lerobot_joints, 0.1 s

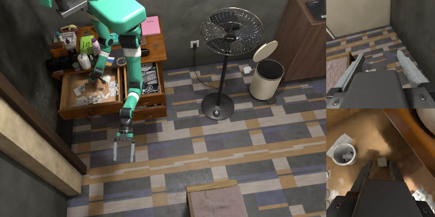R joints -15 -11 59 -47 -53 116, 179 -301 648, 23 -55 -80, -94 -35 -3, 42. L joints 42 9 102 -1 -50 1, 386 554 972, 64 60 -48, 69 -73 0, 80. Torso joints 413. Base. Camera 489 1157 2308, -29 -44 -85, -76 64 -7
{"right_j1.pos": -14.5, "right_j2.pos": -11.1, "right_j3.pos": 59.4, "right_j4.pos": -47.3, "right_j5.pos": -53.1, "right_j6.pos": 115.7, "right_grip.pos": 53, "left_j1.pos": 42.1, "left_j2.pos": 9.0, "left_j3.pos": 102.5, "left_j4.pos": -1.4, "left_j5.pos": -50.3, "left_j6.pos": 1.4, "left_grip.pos": 100, "t1.pos": 412.6, "forward.pos": 0.0, "left.pos": 0.0, "turn_left.pos": 0.0}

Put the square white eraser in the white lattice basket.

{"right_j1.pos": -14.2, "right_j2.pos": -8.6, "right_j3.pos": 54.8, "right_j4.pos": -48.3, "right_j5.pos": -54.0, "right_j6.pos": 116.5, "right_grip.pos": 53, "left_j1.pos": 42.1, "left_j2.pos": 9.0, "left_j3.pos": 102.5, "left_j4.pos": -1.4, "left_j5.pos": -50.3, "left_j6.pos": 1.3, "left_grip.pos": 100, "t1.pos": 412.6, "forward.pos": 0.0, "left.pos": 0.2, "turn_left.pos": 0.0}
